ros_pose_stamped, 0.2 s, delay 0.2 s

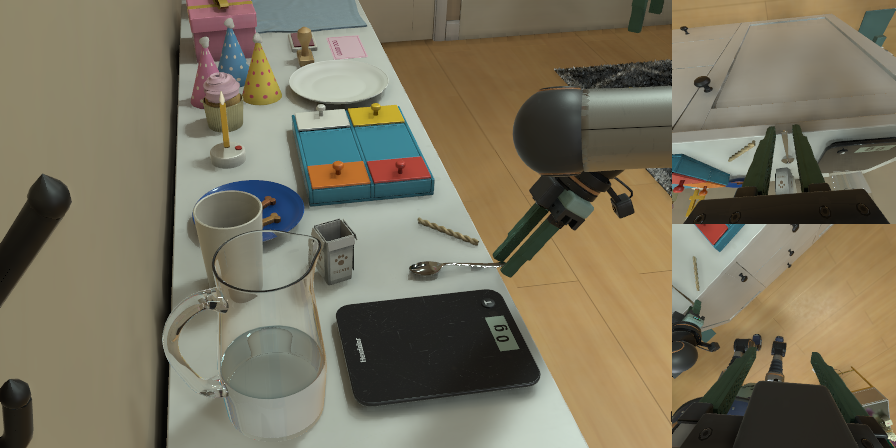R 388 -151 273, 0 0 -100, 0 -100 0, 80. L 421 167 6, 40 41 -82, -71 70 0, 24. Camera 100 989 679, 49 -65 -58, -81 -59 -1
right_pose: {position: {x: 0.3880, y: -0.1509, z: 0.2727}, orientation: {x: -1.000, y: 0.000, z: 0.000, w: 0.000}}
right_gripper: {position: 0.0800}
left_pose: {position: {x: 0.4215, y: 0.1670, z: 0.0061}, orientation: {x: -0.368, y: 0.880, z: 0.118, w: 0.278}}
left_gripper: {position: 0.0238}

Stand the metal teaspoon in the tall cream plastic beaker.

right_pose: {position: {x: 0.3881, y: -0.1509, z: 0.2727}, orientation: {x: -1.000, y: 0.000, z: 0.000, w: 0.000}}
left_pose: {position: {x: 0.4219, y: 0.1670, z: 0.0065}, orientation: {x: -0.368, y: 0.880, z: 0.118, w: 0.278}}
left_gripper: {position: 0.0168}
